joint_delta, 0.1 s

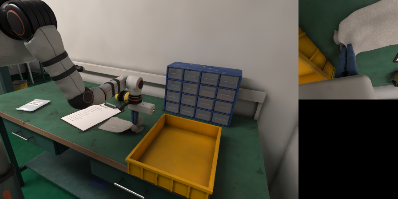R joints 10 15 85 15 -95 -2, 403 -304 873, 0 1 -100, 0 100 1, 2. Torso joints 914. Camera -260 -701 1329, 83 40 -39, 45 -89 4

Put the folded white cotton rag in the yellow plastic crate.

R499498502494496505528
